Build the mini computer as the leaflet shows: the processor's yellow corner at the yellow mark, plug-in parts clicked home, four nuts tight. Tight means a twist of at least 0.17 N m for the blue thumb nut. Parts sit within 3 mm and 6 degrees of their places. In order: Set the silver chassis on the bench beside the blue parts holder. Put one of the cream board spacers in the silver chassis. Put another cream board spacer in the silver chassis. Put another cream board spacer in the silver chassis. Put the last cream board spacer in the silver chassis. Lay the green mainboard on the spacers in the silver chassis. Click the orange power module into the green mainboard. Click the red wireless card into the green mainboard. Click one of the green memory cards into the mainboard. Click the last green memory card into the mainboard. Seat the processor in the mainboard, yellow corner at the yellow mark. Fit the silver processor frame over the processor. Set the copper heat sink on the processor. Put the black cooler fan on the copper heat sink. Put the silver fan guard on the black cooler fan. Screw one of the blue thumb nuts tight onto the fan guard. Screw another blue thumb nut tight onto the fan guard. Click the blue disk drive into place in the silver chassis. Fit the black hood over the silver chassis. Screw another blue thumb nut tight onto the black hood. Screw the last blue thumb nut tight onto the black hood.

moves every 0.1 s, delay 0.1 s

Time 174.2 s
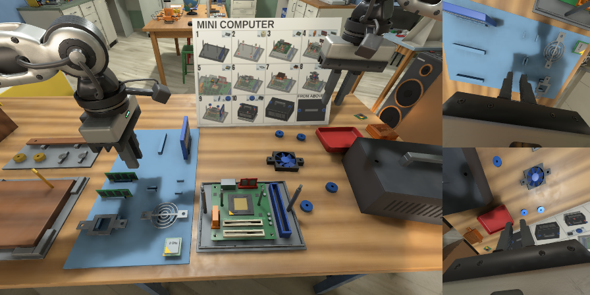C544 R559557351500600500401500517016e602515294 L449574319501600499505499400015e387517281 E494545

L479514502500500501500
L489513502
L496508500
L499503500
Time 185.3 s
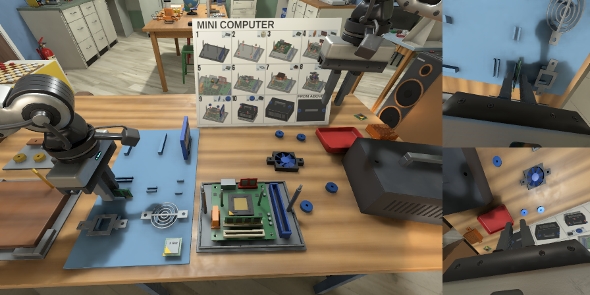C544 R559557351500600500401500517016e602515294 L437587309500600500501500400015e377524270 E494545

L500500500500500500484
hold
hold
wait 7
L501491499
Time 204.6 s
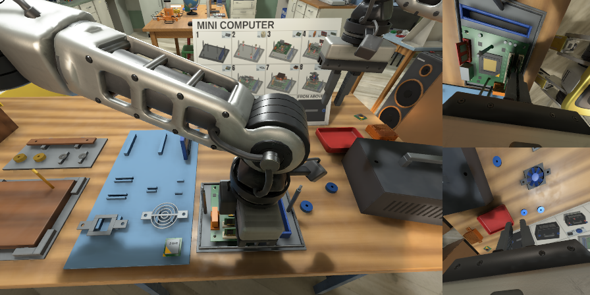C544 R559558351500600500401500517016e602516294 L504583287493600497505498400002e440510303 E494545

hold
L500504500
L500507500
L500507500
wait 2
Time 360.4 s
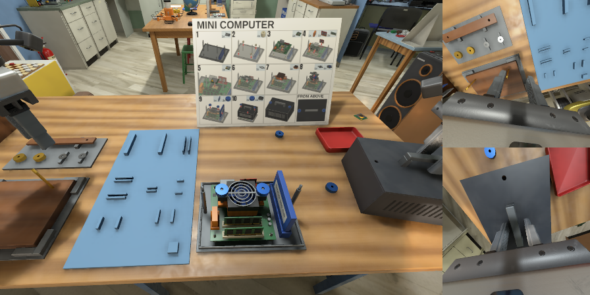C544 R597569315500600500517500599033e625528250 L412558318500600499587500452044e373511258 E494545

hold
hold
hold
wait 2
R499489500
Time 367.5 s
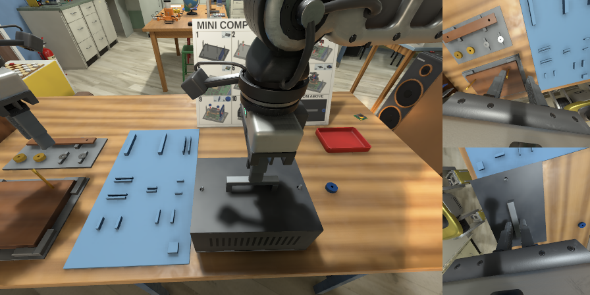C544 R509557302500600500496500600019e581506306 L412558318500600499587500452044e373512258 E494545

R514487529500478499500
R518503536500474499500
R519513537500473500500e513517498
R519517537500472500500e512517498
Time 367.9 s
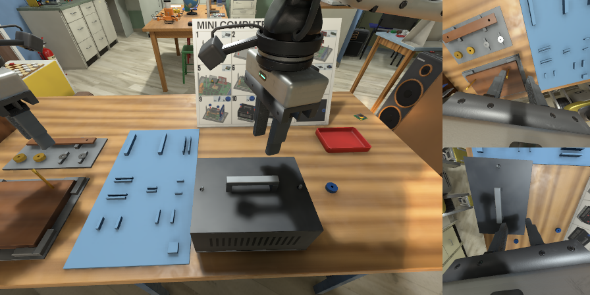C544 R515554314500600500466500594037e585508305 L412558318500600499587500452044e373511258 E494545

R519518538500472500500e509516499
R518520538500472500500
R517521537501471500500
R518521537501471500500
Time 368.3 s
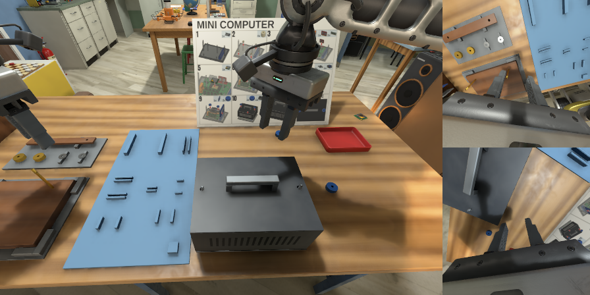C544 R523562330500600499431500572037e589515304 L412558318500600500587500452044e373511258 E494545

R518520537501472500500
R519521537500472500500
R519522537500472500500
R518523536501473500500
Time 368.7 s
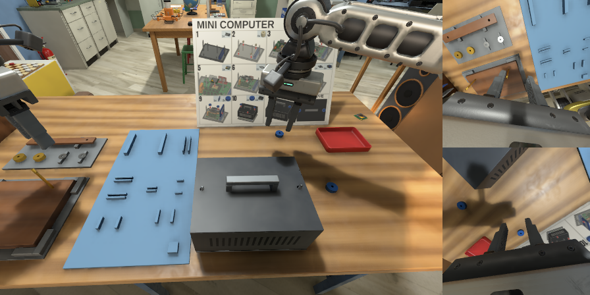C544 R531570346500600499408500538037e590521305 L412558318500600500587500452044e373511258 E494545

R517524534501475500500
R515523529501479500500
R511522523501483500500
R506519514501489500500
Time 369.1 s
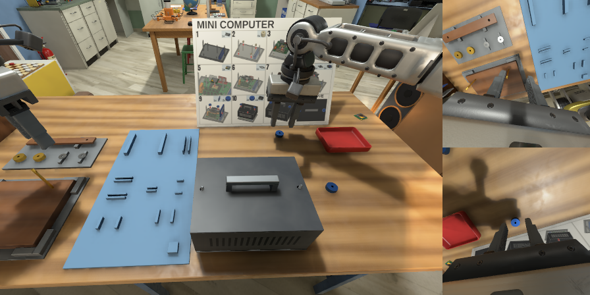C544 R538580359500600499400500505037e588527307 L412558318500600499587500452044e373511258 E494545

R502514507500495500500
R500507502
hold
R500500500501500500500
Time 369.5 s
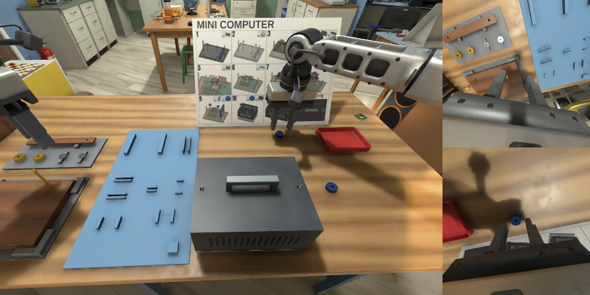C544 R539586362500600499400500498037e586529308 L412558318500600499587500452044e373511258 E494545

hold
hold
hold
R501504500
R501508500
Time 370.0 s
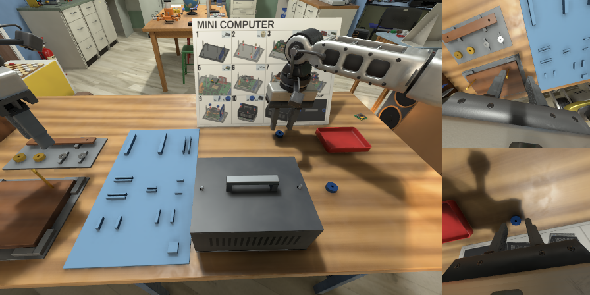C544 R539586362500600500400500498037e586529308 L412558318500600499587500452044e373511258 E494545

R501512499
R500512499
R500510500
R500507500
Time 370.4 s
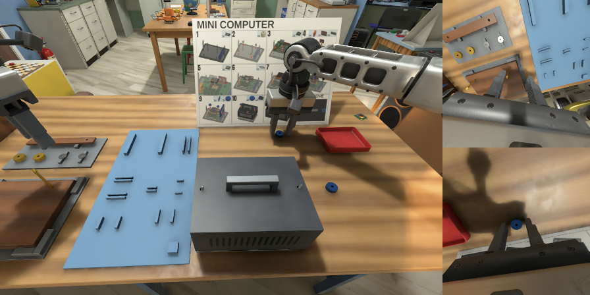C544 R539590362500600500400500498037e587531307 L412558318500600499587500452044e373511258 E494545

R500504500
hold
hold
R500500500500499500462
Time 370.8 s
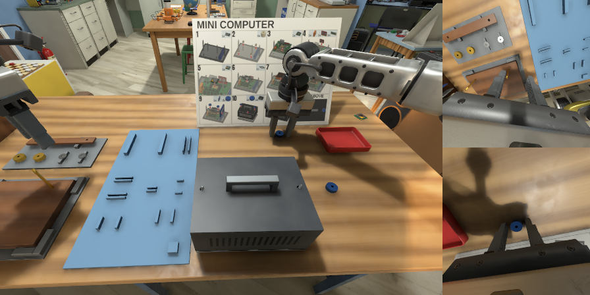C544 R539592362500600500400500498037e586532307 L412558318500600499587500452044e373511258 E494545

hold
hold
hold
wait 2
R499490498500499500500
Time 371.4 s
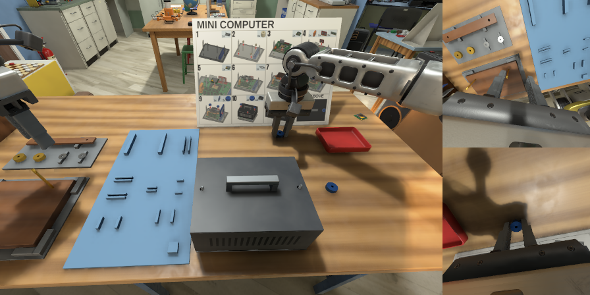C544 R539592362500600500400500497022e586532307 L412558318500600499587500452044e373511258 E494545

R496480495500497500500
R489472487500492500500e502484499 Le500500500
R482470478500487500500
R477471472500483500500
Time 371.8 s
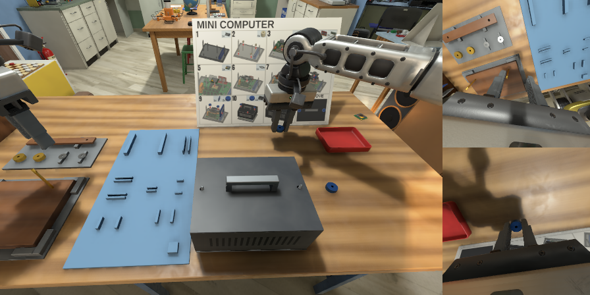C544 R536583358500600500401500489022e587528307 L412558318500600499587500452044e373511258 E494545

R474475469499482500500
R472478469499481500500
R472480469499481500500
R474482469500481500500
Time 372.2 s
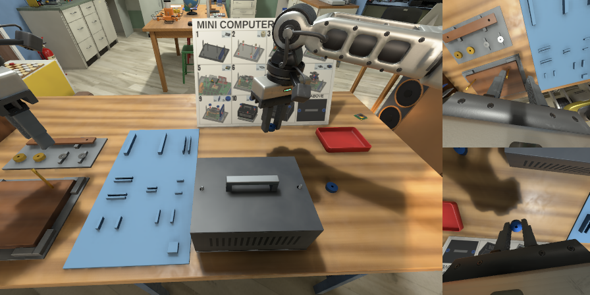C544 R525572345500600500407500463022e587523307 L412558318500600499587500452044e373511258 E494545

R475483469500481500500
R475483469499481500500
R474483469499482500500
R474484469500482500500
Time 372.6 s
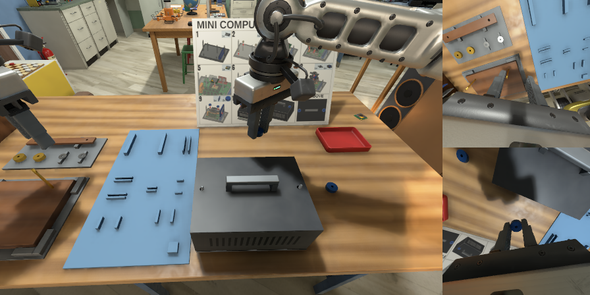C544 R514565332500600500421500438022e583520309 L412558318500600499587500452044e373511258 E494545

R475487468500481500500
R474488468499481500500
R473488469499481500500e478490506
R473491469500481500500e478489505
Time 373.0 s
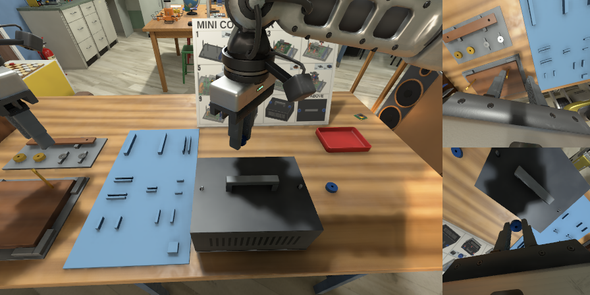C544 R503559318500600500441500419022e575516311 L412558318500600499587500452044e373511258 E494545

R474494469500481501500
R475499470499482501500
R477504473499484500500
R483512479500487500500
